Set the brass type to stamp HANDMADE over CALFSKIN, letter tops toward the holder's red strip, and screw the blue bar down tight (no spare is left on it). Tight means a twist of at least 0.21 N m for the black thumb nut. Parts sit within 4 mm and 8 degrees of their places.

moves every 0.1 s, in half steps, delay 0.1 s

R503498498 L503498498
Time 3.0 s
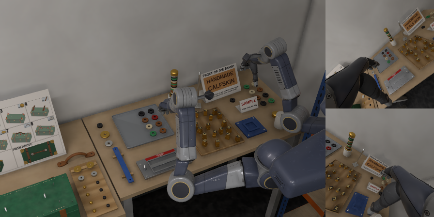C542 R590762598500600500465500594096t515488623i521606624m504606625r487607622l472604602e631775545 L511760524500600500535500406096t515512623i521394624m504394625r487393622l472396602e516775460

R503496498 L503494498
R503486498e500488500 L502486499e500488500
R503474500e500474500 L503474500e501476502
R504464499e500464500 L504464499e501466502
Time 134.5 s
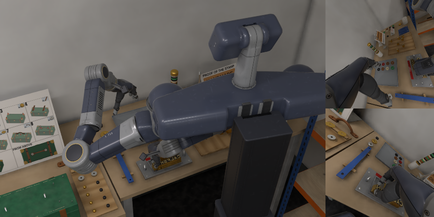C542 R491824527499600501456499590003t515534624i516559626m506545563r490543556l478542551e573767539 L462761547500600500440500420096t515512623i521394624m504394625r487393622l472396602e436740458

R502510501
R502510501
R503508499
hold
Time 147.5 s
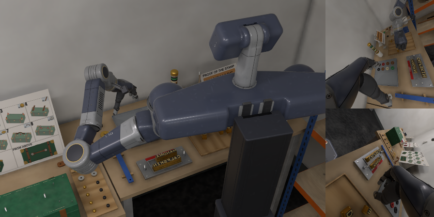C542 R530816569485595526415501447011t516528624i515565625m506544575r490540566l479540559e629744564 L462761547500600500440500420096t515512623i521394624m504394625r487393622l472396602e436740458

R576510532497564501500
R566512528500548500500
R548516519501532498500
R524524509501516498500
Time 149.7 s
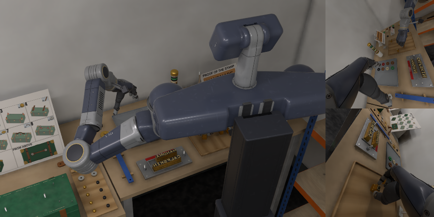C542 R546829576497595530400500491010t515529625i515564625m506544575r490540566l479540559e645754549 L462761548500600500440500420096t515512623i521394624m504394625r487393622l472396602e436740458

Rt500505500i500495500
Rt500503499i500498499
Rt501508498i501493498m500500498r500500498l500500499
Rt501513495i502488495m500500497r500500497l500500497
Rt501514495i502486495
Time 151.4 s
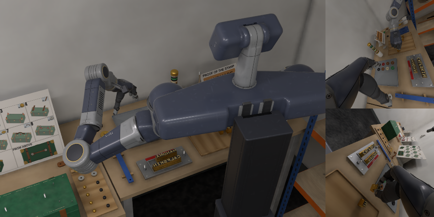C542 R523813573484596524420501440003t515534624i516560625m507544565r490541557l479541552e624741567 L462761548500600500440500420096t515512623i521394624m504394625r487393622l472396602e436740458

R424490441499410504500r500502499l500501499e364504506
R428494434499410502500e355488497
R430496428502412501500e347484481
R432500416502414501500e342484460
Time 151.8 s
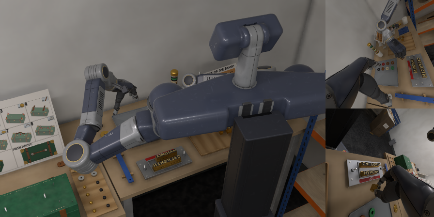C542 R505811560471596507475499403003t515534624i516560625m507545563r490543556l478542551e595743568 L462761547500600500440500420096t515512623i521394624m504394625r487393622l472396602e436740458

R438504414502420501500e345482440
R447514417500434500500
R462528433500452500500
R485546460502474501500
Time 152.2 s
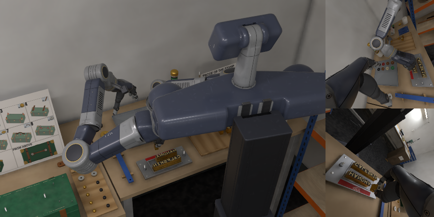C542 R491812542472596490533499405003t515534624i516560625m507545563r490543556l478542551e563740556 L462761547500600500440500420096t515512623i521394624m504394625r487393622l472396602e436740458

R502552488501490503500
R508544501
R508530503
R504514499
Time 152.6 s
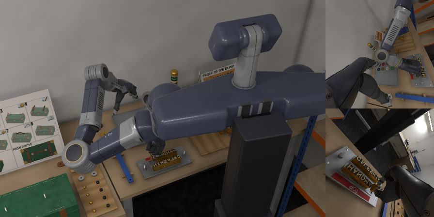C542 R489823537473595486544499410003t515534624i516560625m507545563r490543556l478542551e553743544 L462761548500600500440500420096t515512623i521394624m504394625r487393622l472396602e436740458

hold
hold
hold
hold
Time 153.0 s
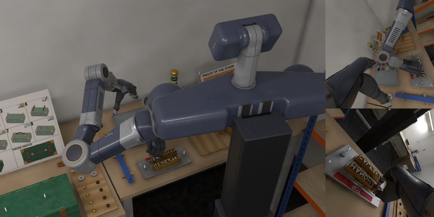C542 R489825537473595487544500410003t515534624i516560625m507545563r490543556l478542551e552744543 L462761547500600500440500420096t515512623i521394624m504394625r487393622l472396602e436740458

hold
R504498499500498500500
R507498498
R511498498500500500500
R513502500
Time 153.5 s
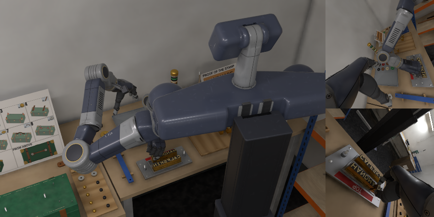C542 R489825537473595486545500411003t515534624i516560625m507545563r490543556l478542551e552744542 L462761547500600500440500420096t515512623i521394624m504394625r487393622l472396602e436740458

R508504501
R505506498
R505508498
R505506498
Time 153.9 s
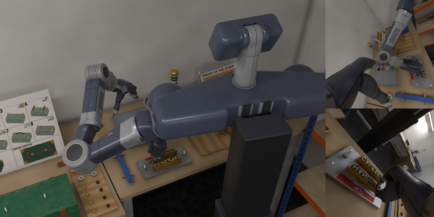C542 R490826538473595486544500410003t515534624i516560625m507545563r490543556l478542551e553745543 L462761548500600500440500420096t515512623i521394624m504394625r487393622l472396602e436740458

hold
hold
R504500499
hold
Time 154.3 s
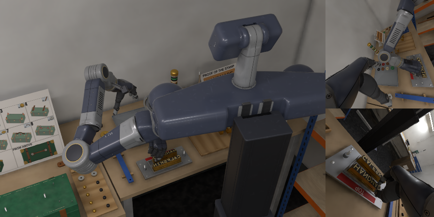C542 R490827538473595486544500410003t515534624i516560625m507545563r490543556l478542551e552745542 L462761547500600500440500420096t515512623i521394624m504394625r487393622l472396602e436740458

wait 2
Rt501507498i501493498
Rt500499500i500499500
Rt500498500i500501500
Rt500497500i500503500
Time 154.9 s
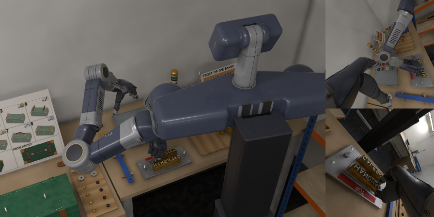C542 R490827538473595486544500410005t515533624i515561625m507545563r490543556l478542551e552745542 L462761547500600500440500420096t515512623i521394624m504394625r487393622l472396602e436740458

Rt500498500
R503498497t500498500i500502500
Rt500498500m500499503r500499502l500499502
Rm500499504r500499504l500499503
Rm500499508r500497505l501498506
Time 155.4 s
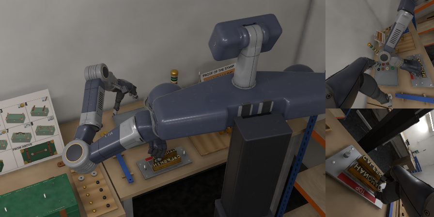C542 R490827538473595486544500410009t514530624i516564625m507545563r490543556l478542551e552745541 L462761548500600500440500420096t515512623i521394624m504394625r487393622l472396602e436740458

Rr500499506l500499503
R503484497m500500504l501498504
R503460497i500501500m499500502r500500504l501499503
R512446515501510498500m499500502l501499503
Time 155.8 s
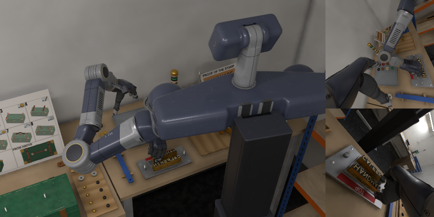C542 R490826537473595486544500410009t514529624i516564625m507544571r490541563l478540556e553745543 L462761547500600500440500420096t515512623i521394624m504394625r487393622l472396602e436740458

R523444542502528494500r500500502e562476569
R539454569503550491500m500500502l500500501e583480577
R557474584503570486500m500500502e606494572
R568490588500582483500e618504557
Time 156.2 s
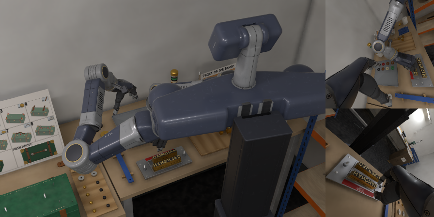C542 R494815546475597494525500403010t514529624i516565625m506544572r490540565l479539559e567741558 L462761547500600500440500420096t515512623i521394624m504394625r487393622l472396602e436740458

R573500586498588482500e617508542
R575504582495588483500e616508527
R578506579493588485500e611506517
R579506575492582487500e604504508
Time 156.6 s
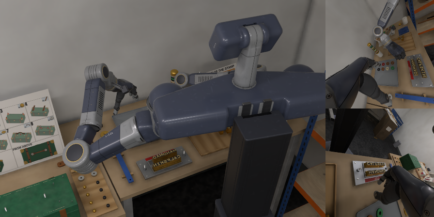C542 R510815566488599505462500407010t514529624i516565625m506543574r490541566l479539559e593742568 L462761548500600500440500420096t515512623i521394624m504394625r487393622l472396602e436740458

R577506568491572488500e589502500
R570508559492558493500e569502497
R559510549493542495500
R542516532495524496500
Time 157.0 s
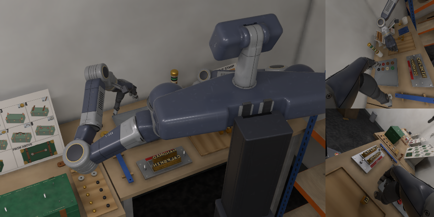C542 R526817582499600502419500441010t514529624i516565625m506543574r490541566l479539559e613742569 L462761548500600500440500420096t515512623i521394624m504394625r487393622l472396602e436740458

R522524516498510499500
R508524503500504500500
hold
hold
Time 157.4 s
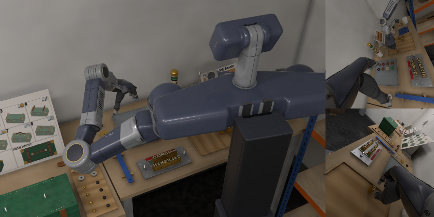C542 R532821586500600500413500451010t514529624i516565625m506543574r490541566l479539559e617745567 L462761548500600500440500420096t515512623i521394624m504394625r487393622l472396602e436740458

hold
R500508494
R499516491502498501500
R498524493
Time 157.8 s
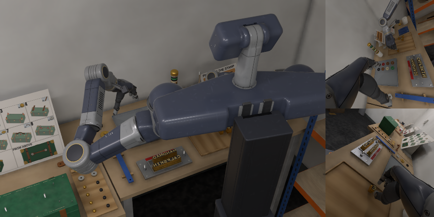C542 R532822586500600500413500451010t514529624i516565625m506543574r490541566l479539559e616746567 L462761547500600500440500420096t515512623i521394624m504394625r487393622l472396602e436740458

R501526498
R503522499
R503514499
R503506499
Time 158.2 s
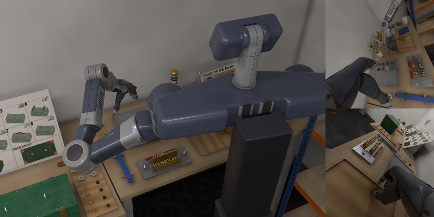C542 R531828585500600500413500450010t514529624i516565625m506543574r490541566l479539559e615749566 L462761548500600500440500420096t515512623i521394624m504394625r487393622l472396602e436740458

hold
hold
Rt501504500i500496500
Rt501505500
Ri500495500
